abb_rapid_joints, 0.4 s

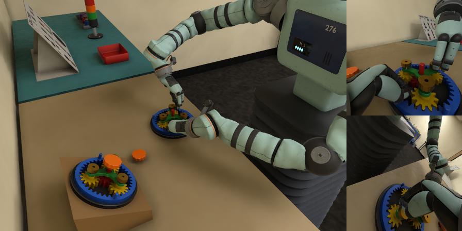R joints 35 63 -40 98 129 -88 -48, 394 -256 53, 0 -1 -100, -20 98 -1, 0, tips 16 45 98, 17 46 103, 3 51 104. L joints 47 9 -59 74 58 -38 59, 431 -175 14, -28 -63 -72, -90 43 -2, 0, tips 17 -36 103, 14 -42 104, 5 -37 55. Torso joints 331. Base. Camera 765 489 620, -35 -72 -60, -90 44 0
T_ROB_R: MoveAbsJ [34.5,62.8,-40.1,97.6,129.0,-87.6,-48.4], vmax, fine, tool0;
T_ROB_R: g_MoveTo 0.0;
T_ROB_R: Set_thumb [16.0,44.7,97.7];
T_ROB_R: Set_index [17.1,46.1,102.8];
T_ROB_R: Set_middle [3.2,50.9,104.0];
T_ROB_L: MoveAbsJ [46.6,9.1,-59.4,74.2,58.0,-37.9,58.9], vmax, fine, tool0;
T_ROB_L: g_MoveTo 0.0;
T_ROB_L: Set_thumb [16.6,-36.1,102.9];
T_ROB_L: Set_index [14.4,-42.1,103.6];
T_ROB_L: Set_middle [5.4,-37.5,54.5];
Set_torso [331.0];
Set_base [0.0,0.0,0.0];

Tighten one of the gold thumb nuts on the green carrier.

T_ROB_R: MoveAbsJ [34.6,62.7,-39.9,97.2,129.5,-87.9,-48.9], vmax, fine, tool0;
T_ROB_R: g_MoveTo 35.5;
T_ROB_R: Set_thumb [12.9,13.7,104.9];
T_ROB_R: Set_index [17.8,63.1,105.5];
T_ROB_R: Set_middle [3.3,63.6,105.4];
T_ROB_L: MoveAbsJ [46.3,8.5,-59.9,72.5,58.3,-37.1,58.0], vmax, fine, tool0;
T_ROB_L: g_MoveTo 0.3;
T_ROB_L: Set_thumb [13.3,-33.8,103.5];
T_ROB_L: Set_index [14.0,-44.6,104.1];
T_ROB_L: Set_middle [5.4,-37.0,56.1];
Set_base [-0.1,-0.1,0.0];
